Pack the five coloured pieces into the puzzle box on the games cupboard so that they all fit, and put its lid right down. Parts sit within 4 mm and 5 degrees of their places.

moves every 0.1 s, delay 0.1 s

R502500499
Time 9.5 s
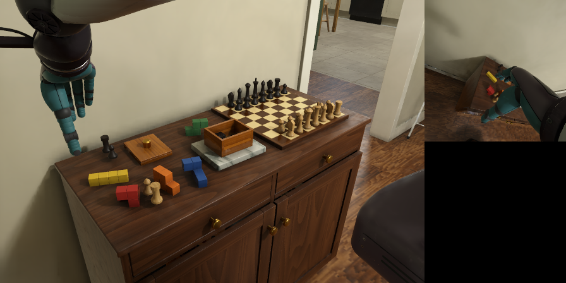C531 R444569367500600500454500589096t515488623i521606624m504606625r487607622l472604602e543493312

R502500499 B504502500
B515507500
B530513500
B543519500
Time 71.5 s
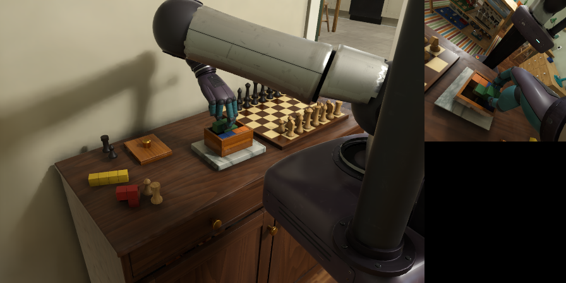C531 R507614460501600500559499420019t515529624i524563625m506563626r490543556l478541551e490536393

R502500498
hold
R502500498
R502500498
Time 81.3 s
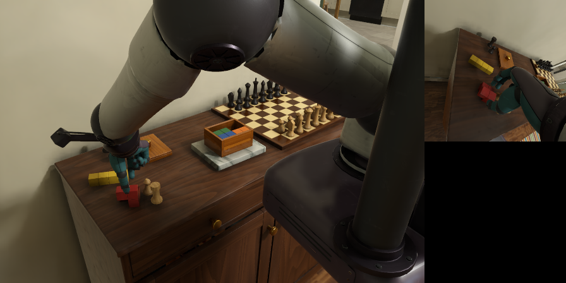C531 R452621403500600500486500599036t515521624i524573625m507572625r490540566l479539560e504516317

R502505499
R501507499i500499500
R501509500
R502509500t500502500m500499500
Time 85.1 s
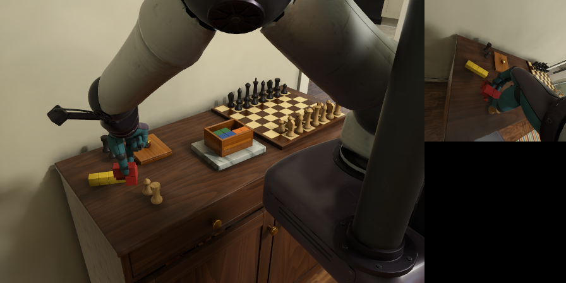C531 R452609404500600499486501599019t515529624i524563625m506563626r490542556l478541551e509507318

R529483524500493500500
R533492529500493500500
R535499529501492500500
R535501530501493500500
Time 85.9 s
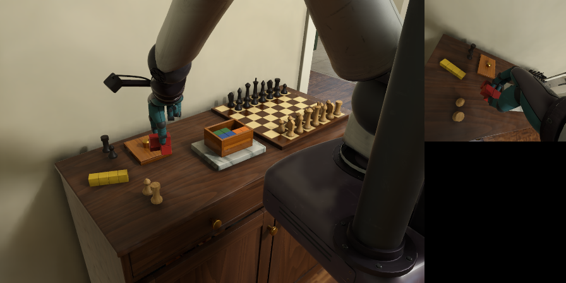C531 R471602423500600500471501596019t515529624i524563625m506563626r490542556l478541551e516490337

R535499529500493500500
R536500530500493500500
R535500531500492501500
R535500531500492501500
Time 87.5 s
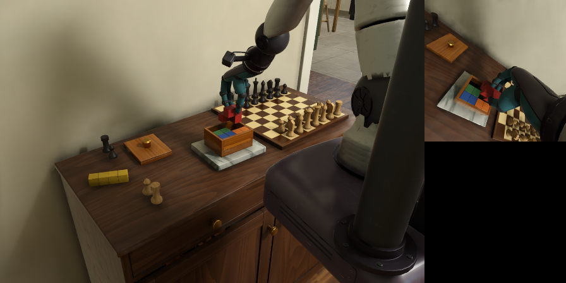C531 R515604465500600499443501582019t515529624i524563625m506563626r490542556l478541551e562478400

hold
hold
hold
hold
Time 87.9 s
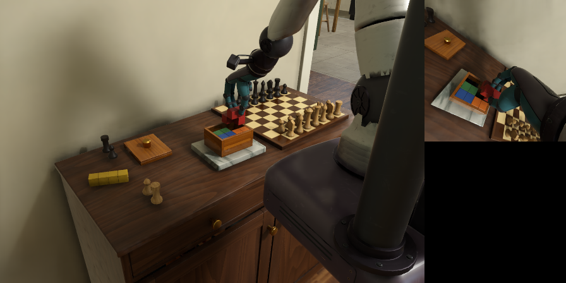C531 R517606466500600499444501583019t515529624i524563625m506563626r490542556l478541551e563479403

R500501498502500499500i498493498m500493496r500501499
R499501497504500498500
R498502497
R499502498
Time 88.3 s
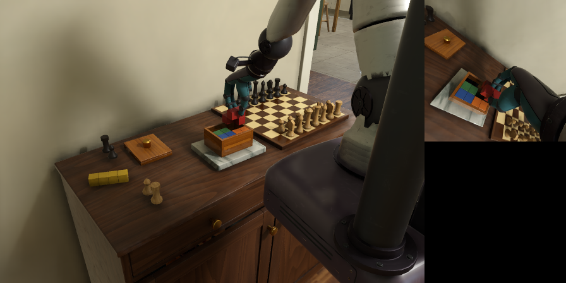C531 R517607466501600502443499583019t515529624i523563625m506563625r490543556l478541551e560479402

R500503500
R501503500
R501503500
R501502499
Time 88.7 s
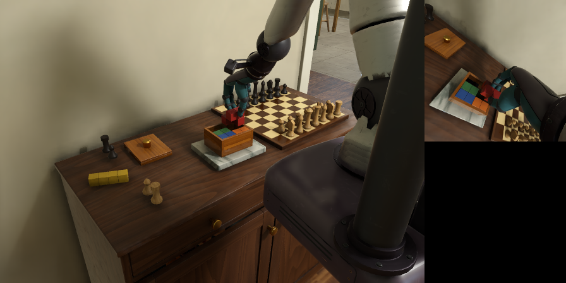C531 R516608466502600502444499583019t515529624i523563625m506563625r490543556l478541551e557479401

R501502499
R500502499
R500503499
hold
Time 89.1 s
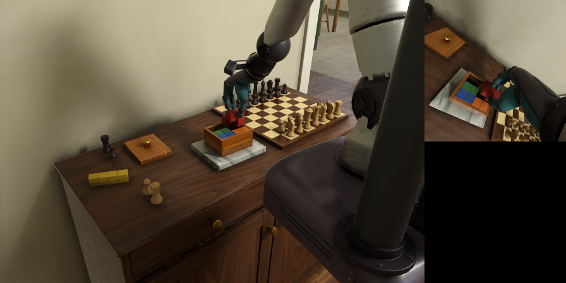C531 R516608466502600503444499583019t515529624i523563625m506563625r490543556l478541551e557479402

hold
R501502498
hold
R501503499
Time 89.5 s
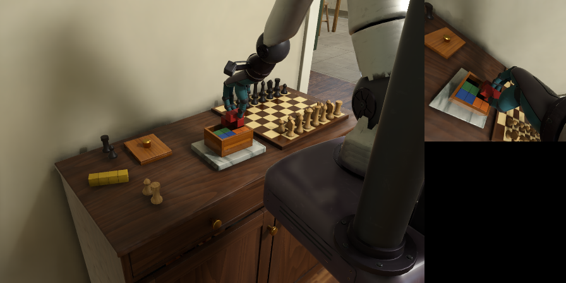C531 R516609466502600503444499583019t515529624i523563625m506563625r490543556l478541551e556480402

R500504499
R500504499m500494498
R500504498
R501504499
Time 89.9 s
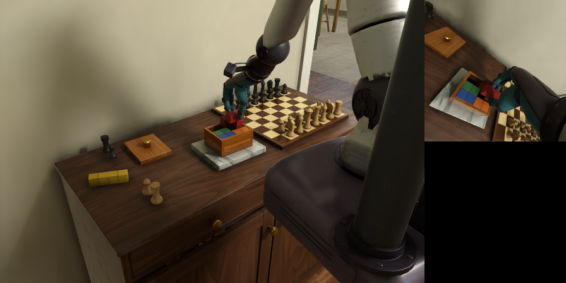C531 R516610466502600503444499583019t515528624i523562625m506562624r490543556l478541551e555480403

R501505499
R501500499
hold
Ri500495498m500496499
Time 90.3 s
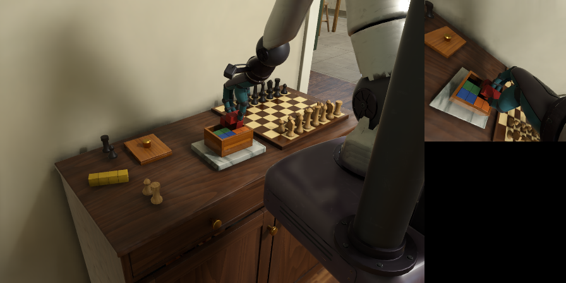C531 R516610466502600503444499583019t515528624i523562625m506562624r490543556l478541551e555480403

hold
hold
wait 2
R501500498
hold
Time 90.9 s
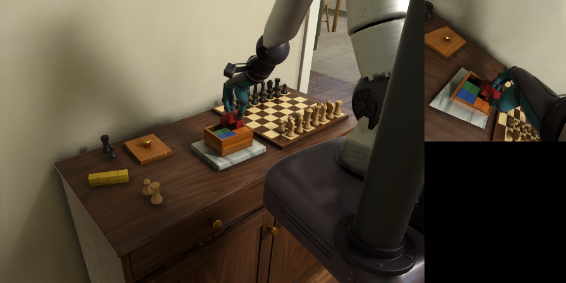C531 R516610466502600503444499583019t515528624i523563625m507562625r490543556l478541551e555480403

R502500498
R502500498
R503500498
R503500498
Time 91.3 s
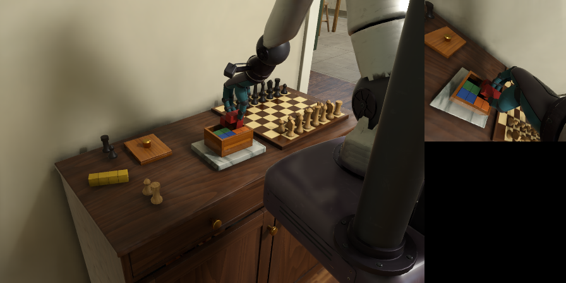C531 R516610466502600503444499583019t515529624i524563625m507563625r490543556l478541551e555480402

hold
hold
R502501499
hold
hold
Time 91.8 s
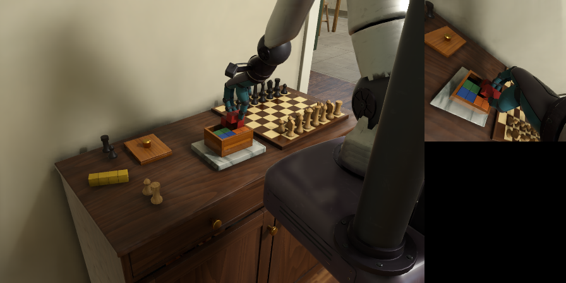C531 R517609466502600503444499583019t515529624i524563625m507563625r490543556l478541551e556480402

hold
hold
R500501499500500499500
hold
R499501499499500498500
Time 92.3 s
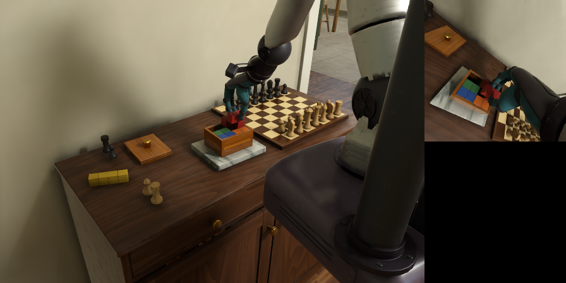C531 R517610466502600502444499583019t515529624i524563625m507563625r490543556l478541551e556480402

R500500500499500498500
R499500500499500497500
hold
R499501499499500497500
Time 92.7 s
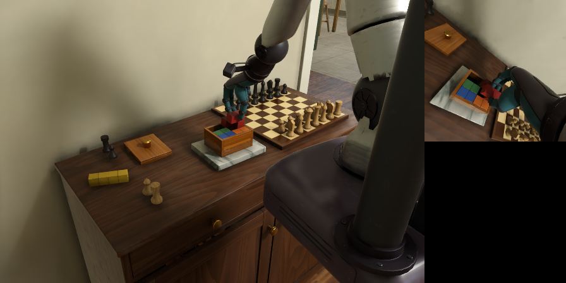C531 R517610466505600501444502583019t515529624i524563625m507563625r490543556l478541551e555480402

hold
R500501500499499497500
hold
R500501500500500498500
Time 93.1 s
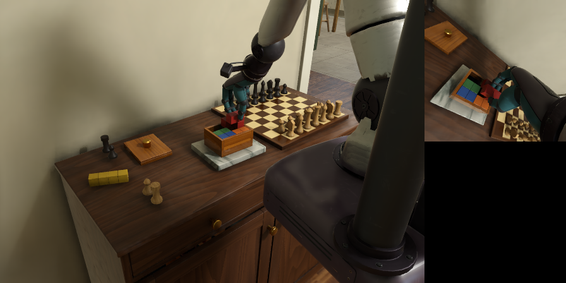C531 R517610466508600500443504582019t515529624i524563625m507563625r490543556l478541551e553480401

R501502499
hold
R502502499500500500500
R501502498
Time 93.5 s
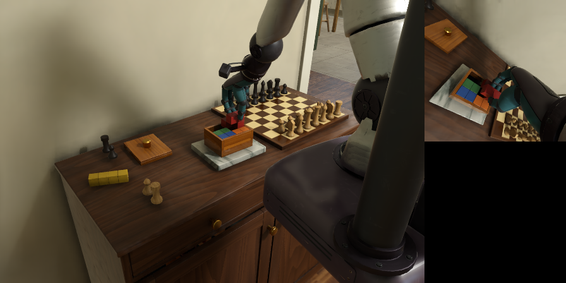C531 R517610466509600500444505583019t515529624i524563625m507563625r490543556l478541551e551480401

R501503498
R501503499
R501503499
R501503499
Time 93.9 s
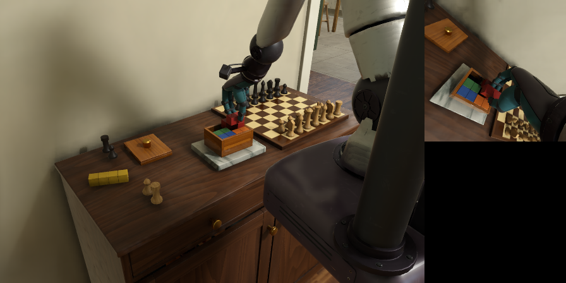C531 R517611466509600500444505582019t515529624i524563625m507563625r490543556l478541551e551481402

R501503499
R501503499
R500503499
R500503498
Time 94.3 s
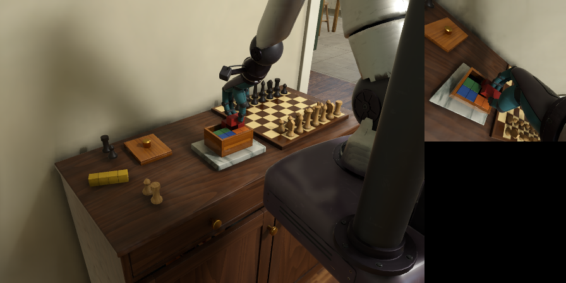C531 R517612466509600500444505582019t515529624i524563625m507563625r490543556l478541551e551481402

R500503498
hold
hold
hold
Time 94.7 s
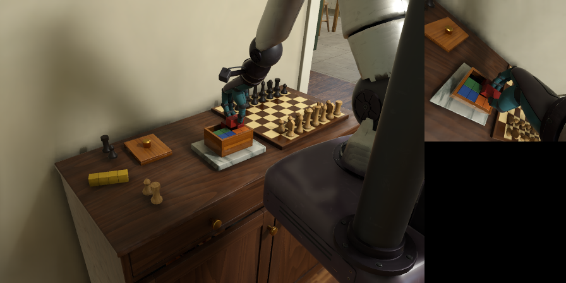C531 R516613466509600500443505582019t515529624i524563625m507563625r490543556l478541551e550481403

hold
R502501500
hold
R502501500
R501501500
R501502500500500499500
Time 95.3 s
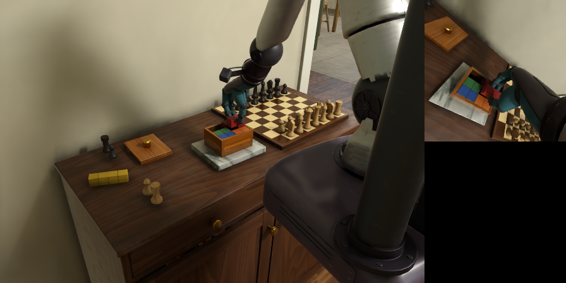C531 R517613466509600500444505582019t515529624i524563625m507563625r490543556l478541551e550482403

hold
R502502500
hold
R502501500
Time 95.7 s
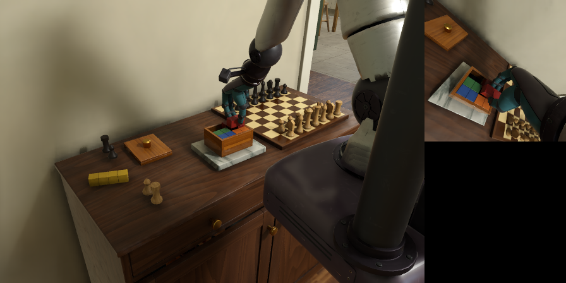C531 R517614466510599500444506582019t515529624i524563625m507563625r490543556l478541551e549482403

R501502500
hold
R501502499
R501502499
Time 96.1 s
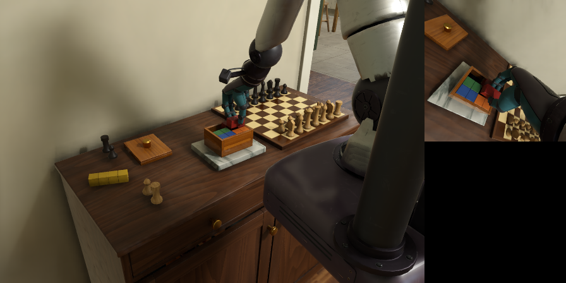C531 R517614467510599500444506582019t515529624i524563625m507563625r490543556l478541551e549482404

hold
R501503499499500500500
hold
R502503499
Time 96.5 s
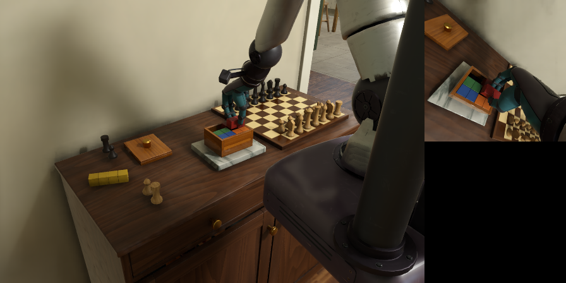C531 R517614467510599499444506582019t515529624i524563625m507563625r490543556l478541551e549482404

hold
R501502499
R501502500
R501502500
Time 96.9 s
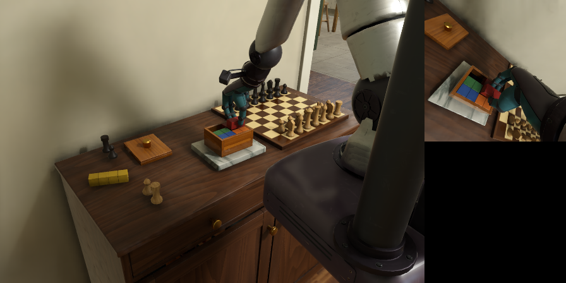C531 R517615467510599499444507582019t515529624i524563625m507563625r490543556l478541551e549483405

R501502499
hold
R502502499
R502502499t502515496m499493498
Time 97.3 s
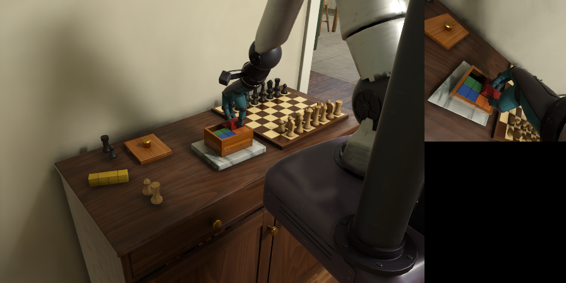C531 R517615467510599499444507582019t515529624i524563625m507563625r490543556l478541551e549483405

hold
R501502499
hold
hold
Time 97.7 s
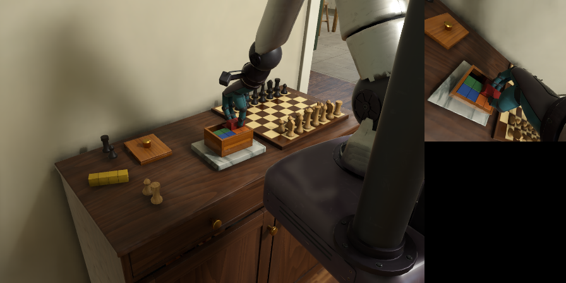C531 R517616467510599499444507582019t515529624i524563625m506563626r490543556l478541551e549483405

R501501499
R501501499
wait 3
R501502499
R501503498
hold
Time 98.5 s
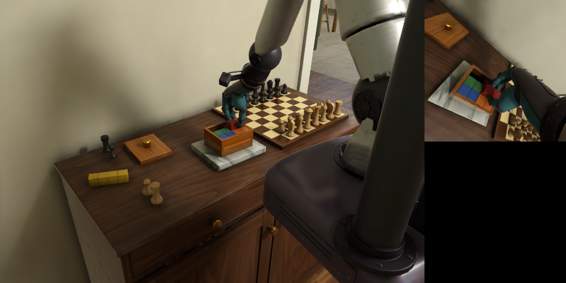C531 R517616467510599499444507582019t515529624i524563625m506563626r490543556l478541551e548484406

Rt500511497i499495499m500494498
Rt500504499i500498499m500498499
Rt500499500i500501500m500501500
Rt500498500i500502500m500502500
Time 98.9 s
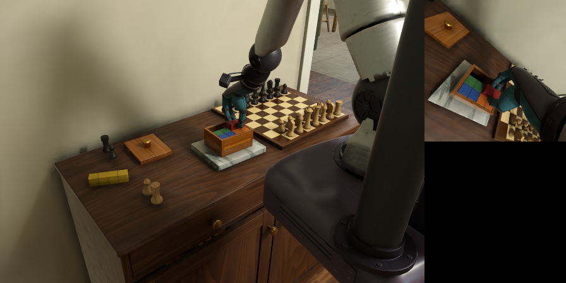C531 R517617466510599499444507582020t515529624i524564625m506563626r490543556l478541551e548484406

hold
hold
Rt500498500i500502500m500504500r500499502l500499502
Ri500503500r500497503l500498505
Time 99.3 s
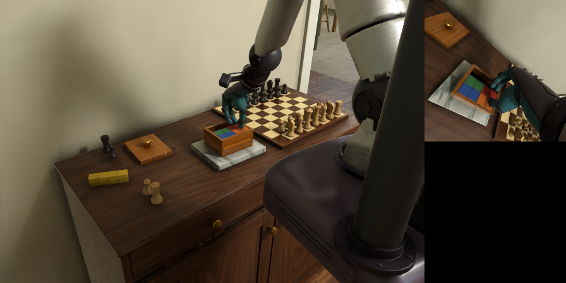C531 R517617466510599499444507582023t515527624i524566625m506565626r490543556l478541551e548484406

Rr500498506l500499504
Rr500499504
Rl501500502
Rr500500502
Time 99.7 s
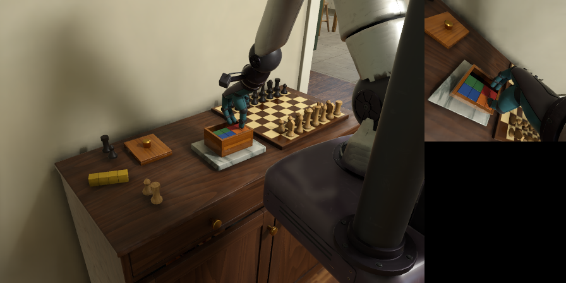C531 R517617466510599499444507582028t515525624i524568625m506569626r490540561l478540555e548484406

Rr500500502l500500502
Rr500500502l500500502
Rr500500502
Rr500500502l501500502
R501500499r500500502
R501497499
R500493499
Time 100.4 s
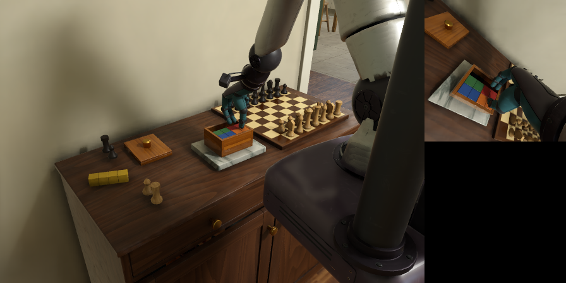C531 R517617466510599499444507582028t515525624i524568625m506569626r490540565l479540559e548484406

R496488497
R490485493500501500500t500499500i500501500
R477486487501503501500
R466491482501505501500m500501499
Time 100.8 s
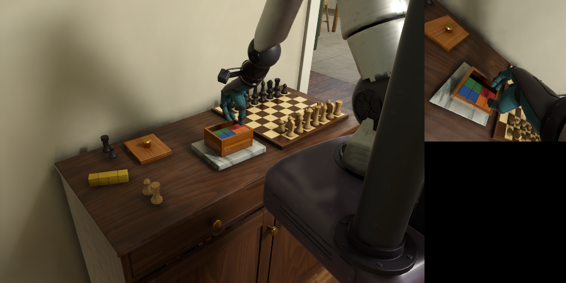C531 R516613466510599499444507583029t515525624i524569625m506569626r490540566l479540559e549482403

R458496478501505501500
R456500477500506501500t500499500i500501500m500501500
R456501477500506501500
R457501477501506502500t500499500m500501500
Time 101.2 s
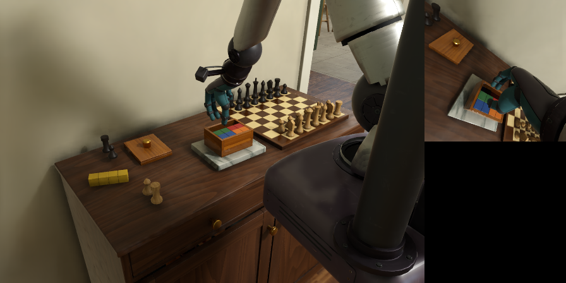C531 R503611460509600499449505586030t515524624i524570625m506570625r490540566l479540559e535481392

R457501477501505502500
R457501476501505502500t500499500i500501500
R457501477501506501500
R456501477501506501500t500499500m500501500
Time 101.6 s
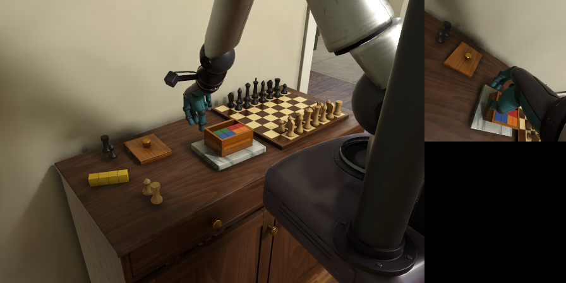C531 R488611452506600499455504589032t515523624i524570625m506571625r490540566l479540559e521485380

R456501477501506501500
R456501477500506502500t500499500i500501500
R457501477500506502500
R457501477501506502500t501499500i500501500m500501500
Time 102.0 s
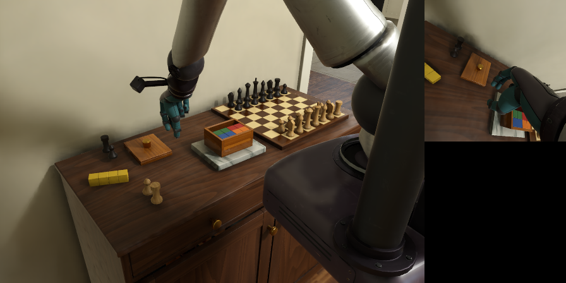C531 R473612445505600499461503592034t514523624i524571625m506572625r490540566l479540559e510491365

R457501477501506501500
R457501477501506501500t500499500i500501500
R456501476501506502500
R456501476501505502500
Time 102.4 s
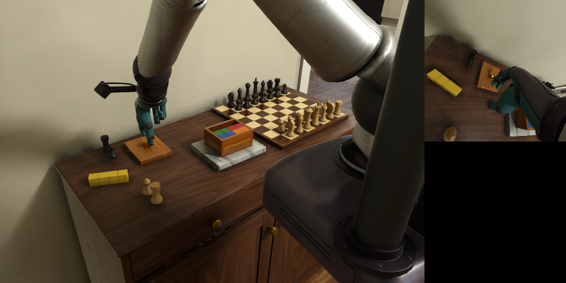C531 R457612437503600499468502595036t515522624i524572625m506573625r490540566l479540559e503499353

R456502475501505502500
R458506477500505502500
R465516481500505501500
R473527486500504501500
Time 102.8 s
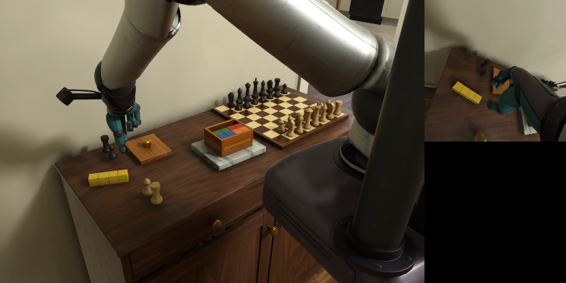C531 R442613429501600500474501597036t515521624i524573625m506573625r490540566l479540559e497508343

R484533492
R493532496
R500525499
R502517499
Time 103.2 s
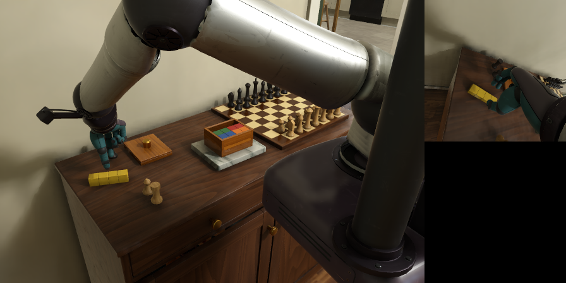C531 R434622426501600500478500598036t515521624i524573625m506573625r490540566l479540559e492519341

hold
hold
hold
hold
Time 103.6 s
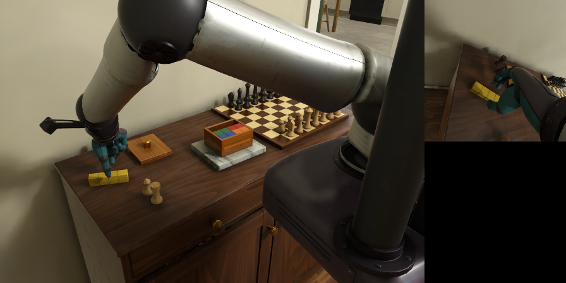C531 R434627426500600500478500598036t515521624i524573625m506573625r490540566l479540559e491521341

hold
R501500500
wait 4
R501501500
R501504500
R501506499500501500500t500501500
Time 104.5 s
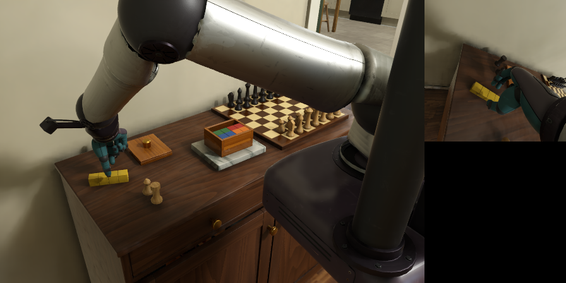C531 R434627426500600500478500597036t515521624i524573625m506573625r490540566l479540559e491522341

R501508499t500500501i500499500
R501509499i499500500
R501510499t500505500i500498500m500497500r500500499l500500499
R501510500t500502499i500500501m500499500r500501500l500499500
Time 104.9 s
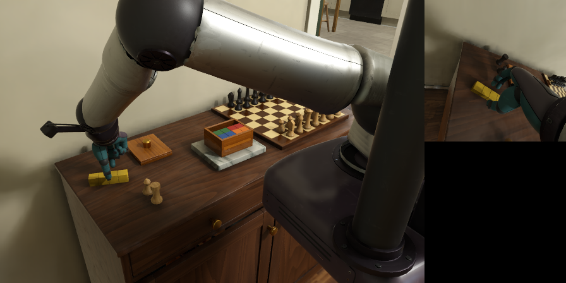C531 R434629426500600500479501598036t515521625i523573625m506573625r490540566l479540559e490524341

R500509500t500500499i500499500r500500501
R500508500t500498500r500500501
R500505499500501501500
R501503499
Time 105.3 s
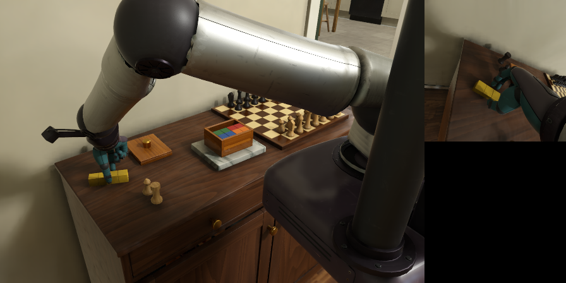C531 R434633426500600500479501598034t515523624i523571625m506572625r490540566l479539560e489526342

hold
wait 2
Rt500505500i500496500m500495500
hold
Rt500505500i500496500m500495500
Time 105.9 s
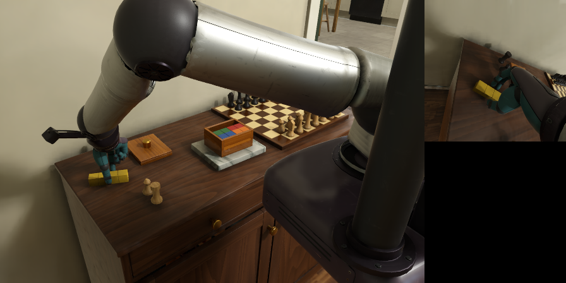C531 R434633426500600499480500598032t515523624i523570625m506570625r490540566l479539560e488527342

Rt500504500i500495500m500495500
Rt500504500m500495500
Rt500502500i500495500m500498500
Ri500499500
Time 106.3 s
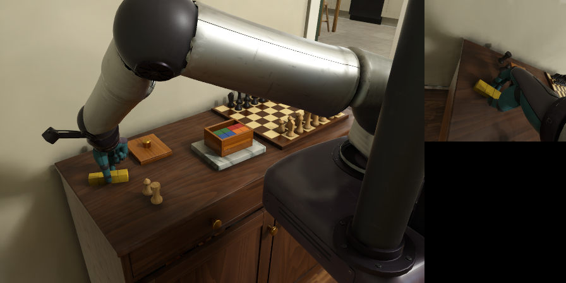C531 R434633426500600499480500598021t515528625i523565625m506564626r490540566l479539560e488527342

Rt501506498i500498499m500497498r500500498l500501499
Rt501511497i500496499m500495498r500500497l501500497
Rr500500497l501501497
Ri499495499r500500497
Rm499495498r500500497l501500498
